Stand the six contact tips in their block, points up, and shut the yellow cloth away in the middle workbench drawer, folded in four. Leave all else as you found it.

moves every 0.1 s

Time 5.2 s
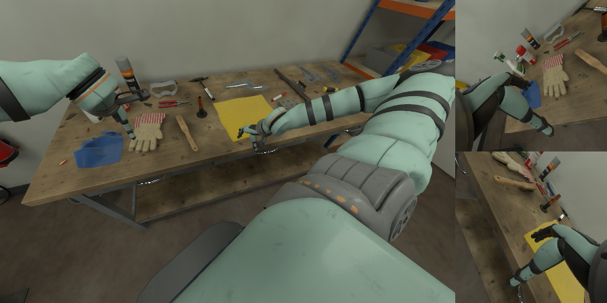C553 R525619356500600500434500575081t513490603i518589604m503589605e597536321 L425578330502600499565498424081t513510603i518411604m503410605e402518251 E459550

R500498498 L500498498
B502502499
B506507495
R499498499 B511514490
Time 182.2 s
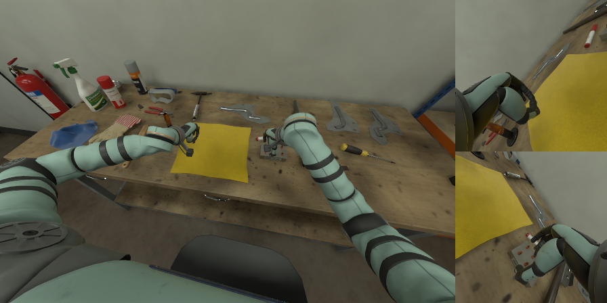C551 R537607342500600501483499599049t515503602i514581604m504547591e581602271 L463611361512595530467532412000t515467591i516457592m505463561e385574292 E512548

Rt499487501i503505501m500541514
Rt499494499i502503499m500521501
Rm500509499
hold
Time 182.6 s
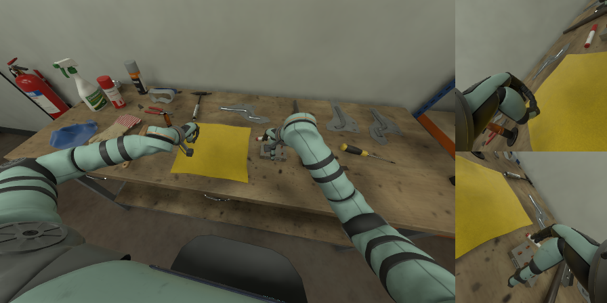C551 R537607342500600501483499599081t513490603i517586605m504587605e581602271 L463611361512595530467532412000t515467591i516457592m505463561e385574292 E512548

hold
Lt500502503i499497504m500500503
Lt500511510i498482513m499499517
Lt499530514i499467514m498482536
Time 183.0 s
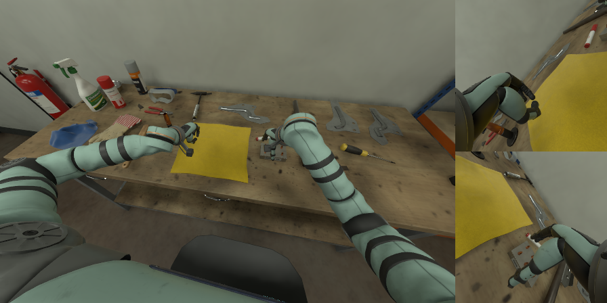C551 R537607342500600501483499599081t513489603i517586605m504589605e581602271 L463611361512595530467532412005t514473597i514446602m505464571e385574292 E512548

Lt498537510i501463508m498454540
Lt499530504i503472500m499454527
Lt499518498i503486497m500468508
Li502494498m500484500
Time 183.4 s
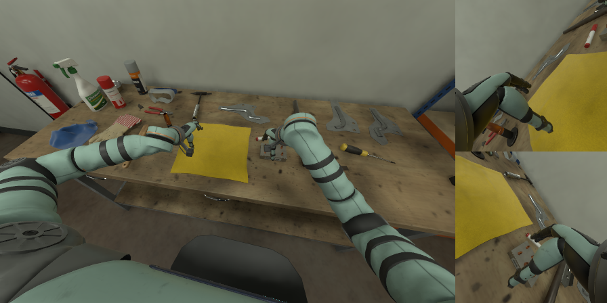C551 R537607342500600501483499599081t513489603i517586605m504589605e581602271 L463611361512595530467532412079t513508604i517414605m503418606e385574292 E512548

Lm500491499
Li501497499
hold
hold
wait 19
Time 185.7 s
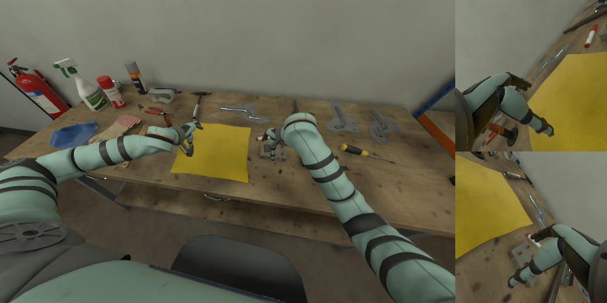C551 R537607342500600501483499599081t513489603i517586605m504589605e581602271 L463611361512595530467532412081t513510603i518413605m503411605e385574292 E512548

B494506501
B483517504
R496497496 B473527506
B467533507
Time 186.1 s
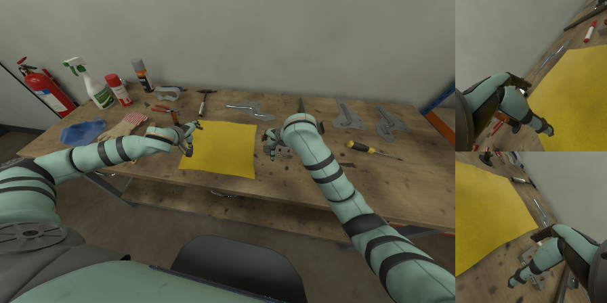C552 R536607340499600501483499599081t513489603i517586605m504589605e581602270 L462611359512595530466532411081t513510603i518413605m503411605e384573291 E512548

R493496495500500499500 B466534508
B471529507
R505501503 B480521505
B491510502
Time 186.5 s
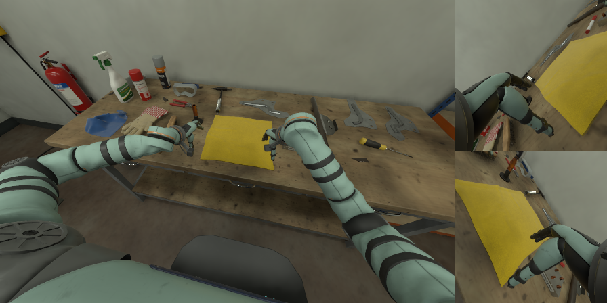C551 R539606342501600501483499599081t513489603i517586605m504589605e586602273 L465611362513594531467533412081t513510603i518413605m503411605e389574295 E512548

hold
hold
hold
hold
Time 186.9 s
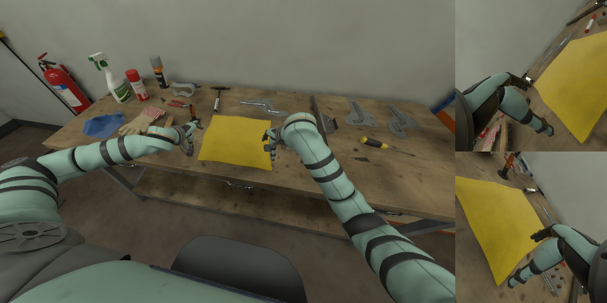C552 R536607341499600500483500599081t513489603i517586605m504589605e580602270 L462611360512595530466532411081t513510603i518413605m503411605e383574291 E512548

hold
hold
hold
hold
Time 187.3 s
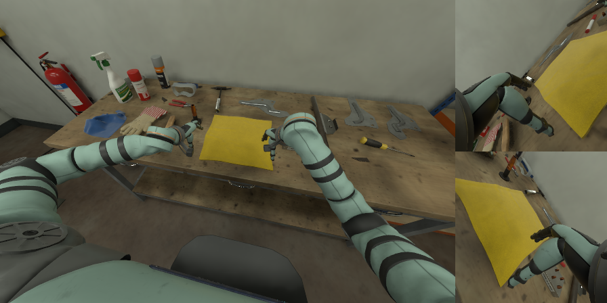C551 R537607342500600500483500599081t513489603i517586605m504589605e582602271 L463611361512595530467533412081t513510603i518413605m503411605e385574292 E512548

hold
hold
hold
hold
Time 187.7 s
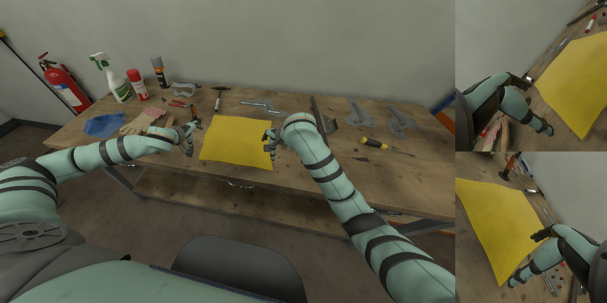C551 R537607341500600500483500599081t513489603i517586605m504589605e581602271 L463611361512595530467533412081t513510603i518413605m503411605e385574292 E512548

hold
hold
hold
hold
hold
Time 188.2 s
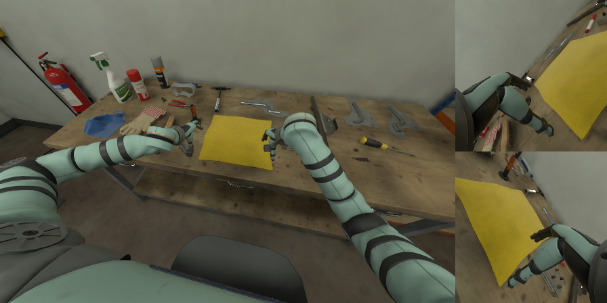C551 R537607341500600500483500599081t513489603i517586605m504589605e581602271 L463611361512595530467532412081t513510603i518413605m503411605e385574292 E512548

hold
hold
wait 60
R501504499500501500500t499502501i500499500m500497500 L502503499498501501500t500493501i500502500m500502500
R502510498500502500500t499507501i500494500m500492500 L505508498495502502500t500488501i500507500m500508500
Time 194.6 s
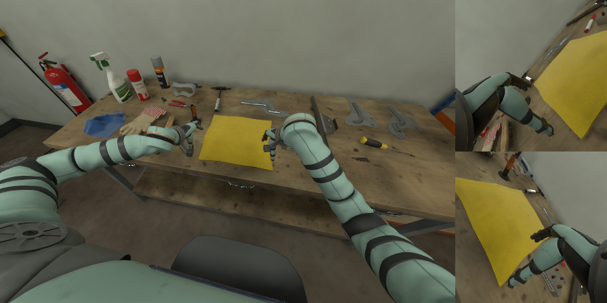C551 R537608342500600500484500599081t513490603i517585605m504589605e581602271 L463612361512595529466531411081t513509604i518414605m503411605e385574292 E512548

R503515498500503500500t500512501i500490500m500488500 L508512498492503504500t500485501i500511500m500512500
R504518499500503500500t500512501m500488500 L509515497491504505500t500488500m500512500
R504519499500503500500i500492499m500489500 L510516496490504505500t500495500i500508499m500511500
R504519498500504500500t500506499i500497500m500495500 L510516496490504504500t500496500i500504500m500505500
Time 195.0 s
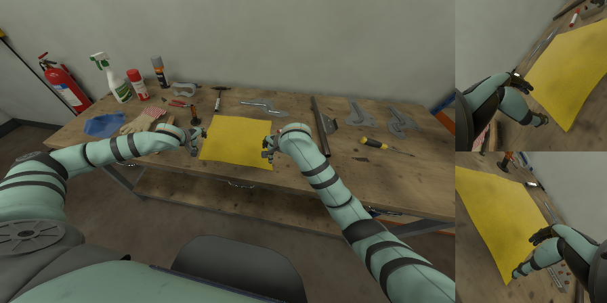C551 R538616341500600500488500599059t513503606i517575605m504575605e581605267 L467620359507599515459516410056t513494604i518426605m503425605e389574297 E512548

R504518498500504500500t500503498i500496500m500496500 L509515497490504504500i500501500m500501500
R503517499500504500500t500497500 L508514497490503505500t500494500i500502500m501500500
R503513499501503500500t500502500i500494500m500496500 L506512498492502504500t500499500m500502500
R503509498t500500499i500501500m499500500 L505509498495502502500t500497500i500503500m500502500
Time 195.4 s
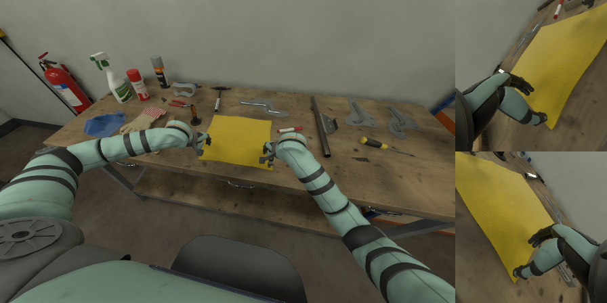C551 R539624341500600500494500600055t513504605i517570605m504571605e581607264 L470627358501600500455501411050t513490605i518429605m504427605e394575301 E512548

R502504498500501500500t500505500i500499500m500499500 Lt500502500i500501500m500502500
Rt500499500i500502500m500501500 L501499498
Rt500501500i500499500m500499500 L501498499500500500500
Rt500501500i500501500m500501500 L501499499
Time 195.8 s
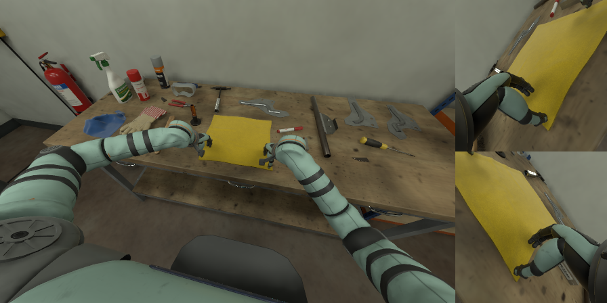C551 R540625341500600500495500600052t513506605i517570606m503570605e582608263 L471628358500600498454499411050t513492605i517430605m504429605e395575302 E512548

Rm500501500
R501499499m500501500
Rt500501500 L499498499
hold
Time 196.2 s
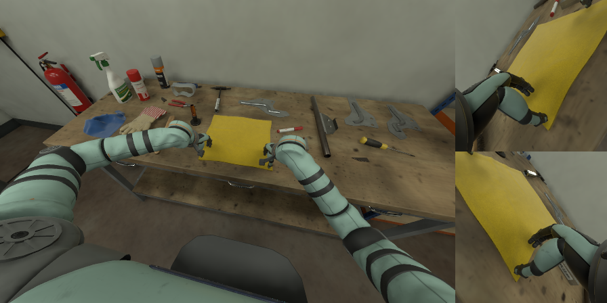C551 R540626341500600500495500600051t513507605i517571605m503571605e581608263 L470628358500600498454499411050t513492605i517430605m504429605e395575302 E512548

hold
hold
R501503499 L500503498
R501507500 L500507498
R501507499 L501507498
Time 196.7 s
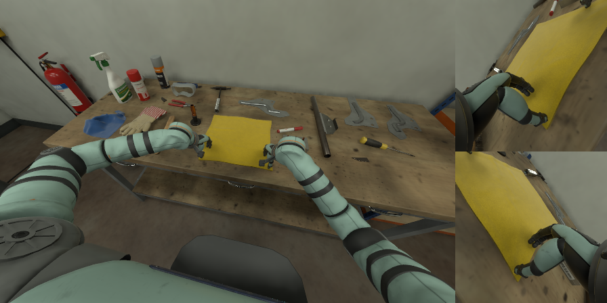C551 R540627341500600500495500600051t513508605i517571605m503571605e582608263 L470630358500600498454499411050t513492605i517430605m504429605e395576301 E512548

R501506498 L500507498
R500504499 L500505499
R500501499 L500502499
Rm500499500 L500500499
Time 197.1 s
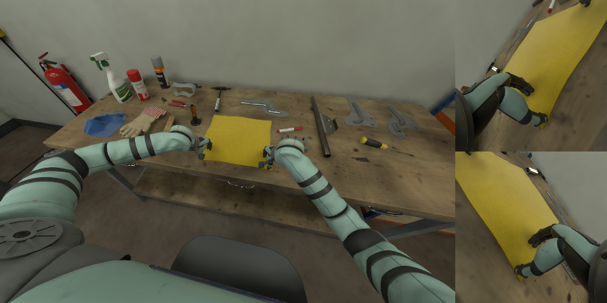C551 R540629341500600500495500600051t513508605i517571605m503571605e582609262 L470633358500600498454499411050t513492605i517430605m504429605e396578301 E512548

Ri501500500
Li500499500
R500500499
Rt500502500i500497500m500497500 Lt500497500i500503500m500503500
Rt500505500i500495500m500495500 L501500499t500495500i500505500m500505500
R499500499 L502500499i500505500
Ri500495500m500495500 Lt500495500i500505500m500505500
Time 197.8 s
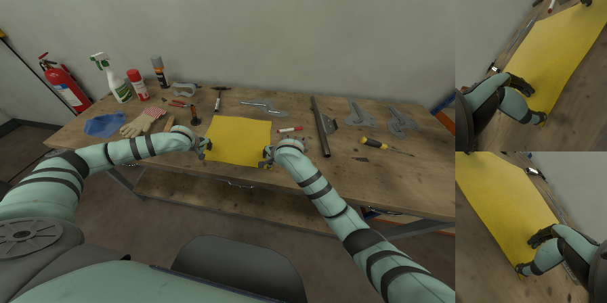C551 R540629341500600500495500600044t513511605i518567605m503567605e582609262 L470633358500600499454499411043t513489605i517434605m504433605e396578301 E512548

Rt500504500i500495500m500495500 L501500499t500496500i500505500m500505500
R499500498t500504500i500495500m500495500 L502500499t500496500i500505500m500505500
Rt500504500i500495500m500495500 Lt500496500i500505500m500505500
R499501499t500504500i500494500m500495500 Lt500496500i500505500m500505500
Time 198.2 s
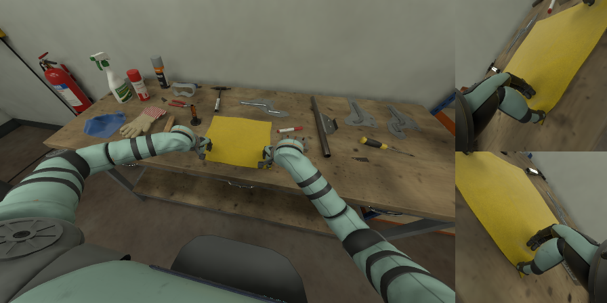C551 R539629341500600500495500600035t512514605i518562606m503562605e581609262 L471633358500600499454499411034t512485605i517439605m504438605e396578301 E512548

R499501500t500505500i500494500m500495500 L501500499t500496500i500505500m500505500
Ri500494500m500495500 Lt500495500i500505500m500505500
Rt500505500i500494500m500495500 L502500498t500495500i500505500m500505500
R499501498t500505500i500494500 Lt500495500i500505500m500505500
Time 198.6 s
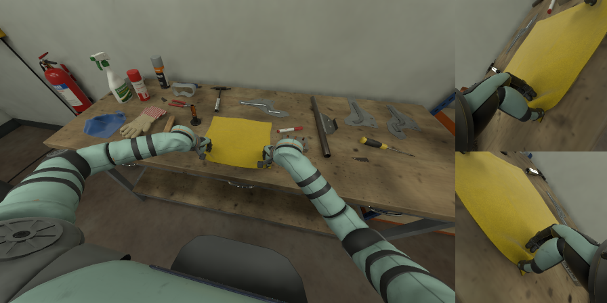C551 R539629342500600500495500600026t512518605i517556606m503556605e581609263 L471633358500600499454499411024t512481605i517444605m504444605e396578302 E512548

Rt501506500i500493500m500496501 Lt500495500i500505500m500505500
Rt501506500i500493500m500496501 Lt501495500i500505500m500505500
Rt501506499i500493499m500495500 Lt501494500i500505500m500505500
Rt500506499i500492499m500494499 Lt500494500i500505500m500505500
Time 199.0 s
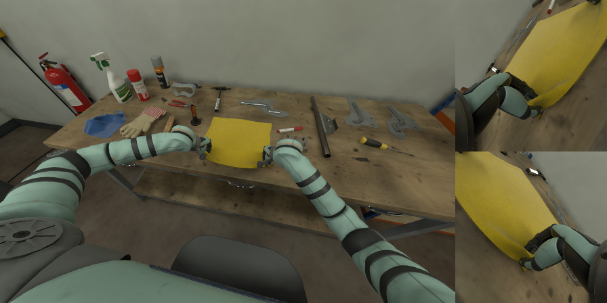C551 R539629342500600500495500600014t513524605i518549606m504551605e581609263 L471633358500600499454499411014t513476605i517450606m504449605e396578302 E512548

Rt500506500i500493500m500494500 Lt500494500i500506500m500505500
Ri500494500m500495500 Lt500494500i500506500m500505500
Rt500504500i500493498m500495500 Lt500494500i500506500m500505500
Rt500506500i500493498m500495500 Lt500493500i500507499m500505500
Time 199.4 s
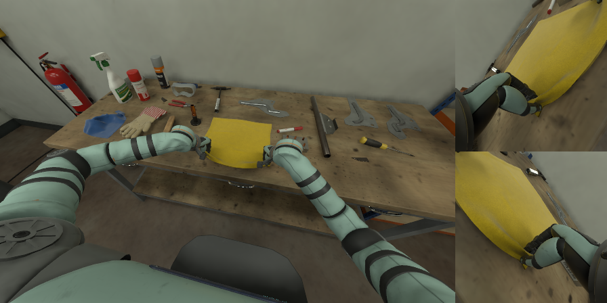C551 R539629342500600500495500600005t512527605i518543606m504545605e581609263 L471633358500600499454499411004t513471606i517455606m504454606e396578302 E512548

Rt500507500i500494498m500495500 Lt500492499i500507498m500506500
Rt500502500i500499500m500494500 Lt500496499i500507498m500506500
Rt500506499i499497499m500497499 Li500503499m500507499
Rt501511497i499493498m500496498 Lt500490497i499505498m500503498
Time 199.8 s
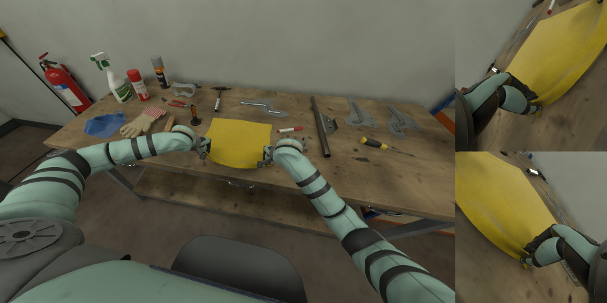C551 R539629342500600500495500600003t512528606i518543606m503543606e581609263 L471633358500600499454499411002t513472606i518457606m504458607e397578302 E512548

Rt501515495i499491496m500495497 Lt501485496i499507497m500503497
Rt501516495i499490496 Lt501482495i499508497m500504497
L500501499
Rt502518494i498489495m501494497 Lt501479493i499510496m500505497
Rt503526489i497483492m501491495 Lt503471488i498516492m501508495
Rt504531486i497480490m501490494 Lt504467484i498519490m501510494
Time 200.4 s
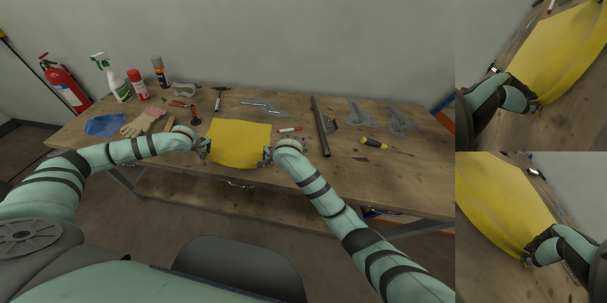C551 R539629342500600500495500600000t512530605i518542606m502542606e581609263 L471633358500600498454499411000t513470606i518457606m504457606e397578302 E512548

R501501499m502490494 Lt504467484
R501500499m503491495 L501499500i497520490
R501499499 L501498500
R500497499 L501496499
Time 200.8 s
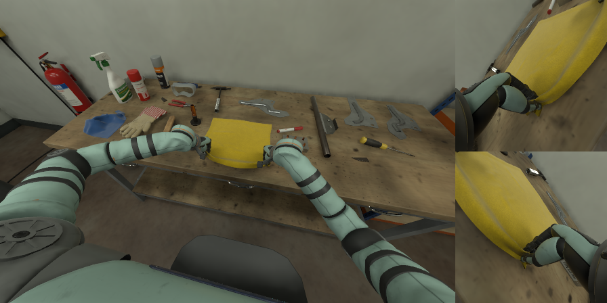C551 R539629341500600500495500600000t513530605i518542606m503542605e581609263 L471633358500600498454498411000t513469606i518457606m506457606e397578302 E512548

R500493498 L500492497
R499489496 L500488495
R499485493 L499484493
R499483492 L498484492
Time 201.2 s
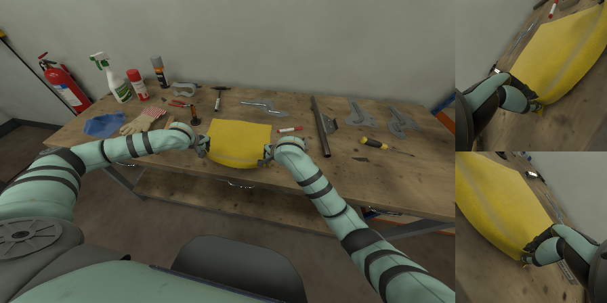C551 R538624339500600500495500600000t513530605i518542606m503542606e580609262 L471627356500600499454499411000t513469606i518457606m506457606e395576301 E512548

R499489494 L498490494
hold
hold
hold
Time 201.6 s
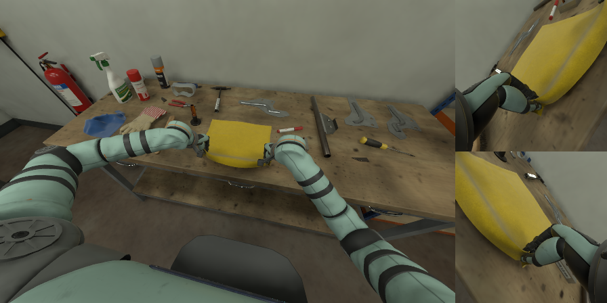C551 R538623339500600500495500600000t513530605i518542606m503542606e580609263 L470626355500600498454499411000t513469606i518457606m506457606e394574301 E512548

L501498499
hold
hold
hold
R499496495501499501500 L500495495500501500500
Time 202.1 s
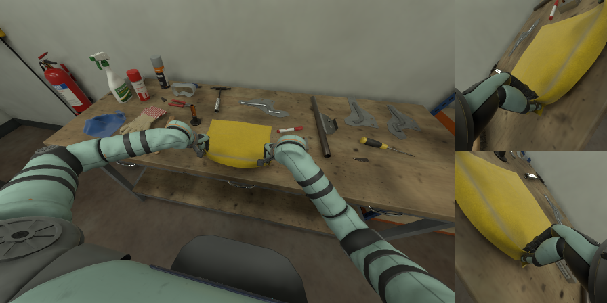C551 R538623338500600500495500600000t513530605i518542606m503542606e580609263 L471626355500600498453499412000t513469606i518457606m506457606e394574301 E512548

R499492491501498501500 L500491491500502500500
R498488488501498500500 L499487487501502500500
R497485486502498500500 L497485484502503499500
R497483485502497500500 L496484484502503499500
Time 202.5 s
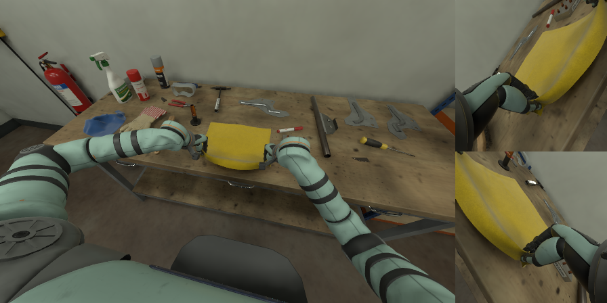C551 R536617333499600503491497600000t513530605i518542606m503542606e581610261 L469621349501600500450501413000t513469606i518457606m506457606e390571299 E512548

R498483485501497500500 L495485485501503499500
R497483484501497500500 L496485485501503499500
R497483484502496500500 L498484484501503499500
R497484484501496500500 L498484484501504499500
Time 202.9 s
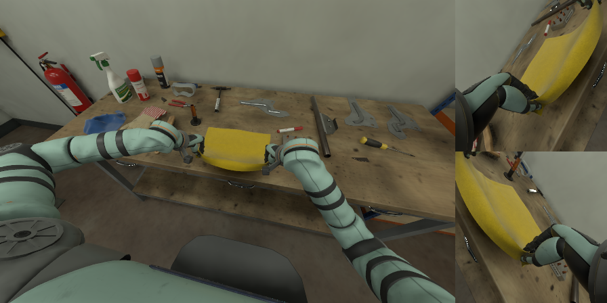C551 R535610327499600506486494599000t513530605i518542606m503542606e581611259 L468614343503600502446504416000t513469606i518457606m506457606e386567296 E512548

R497484484501496501500 L498484484501505500500
R497483484501495501500 L498483485501505500500
R498483484501494500500e505497502 L498482486501505499500
R498482484501494500500 L498483485501506499500
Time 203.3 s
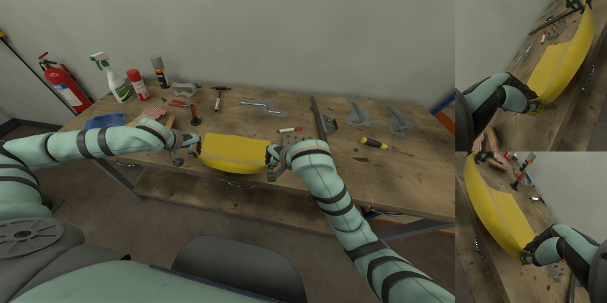C551 R534603320498600507478492597000t513530605i518542606m503542606e582610259 L467607337504600504439506421000t514469606i518457606m506457606e382560293 E512548

R498482485501495500500 L498484485501506499500
R499486488501496500500 L498487488500504499500
R499491491501497500500 L499490492500503500500
R499495494 L500494496
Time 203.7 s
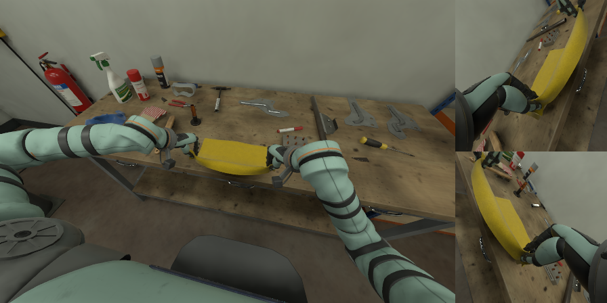C551 R533598316498600509473490596000t513530605i518542606m503542605e583610260 L466602333505600505435507424000t514469606i518457606m506457606e379555291 E512548

hold
R501499499
hold
hold
hold
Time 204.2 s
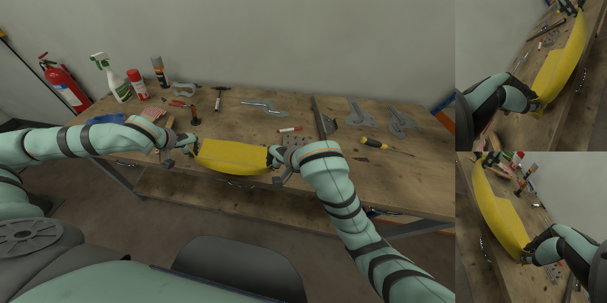C551 R533598316498600509473491596000t513530605i518542606m503542605e583610260 L466602333505600505435507424000t514469606i518457606m506457606e379555290 E512548

R500501495 L500500495
R500503492499500500500 L498502492
R501507497498500500500 L499507498498499501500
R502511504496501499500 L502511506496498503500
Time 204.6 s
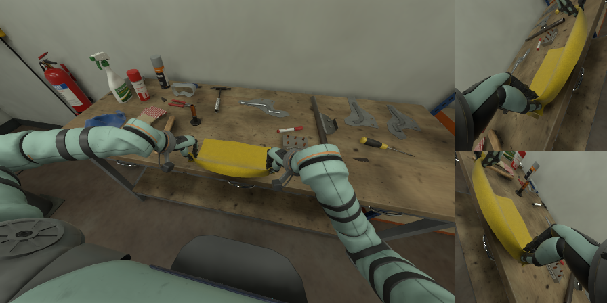C551 R533601314498600507473492596000t513530605i518542606m503542605e583611259 L466604332504600503435505424000t514469606i518457606m506457606e378555290 E512548

R503514509495502499500 L504513511496498504500
R503514512495503499500 L505513513496498504500
R503509514494503498500 L504509514495497504500
R503504515493502498500 L504505515495497504500
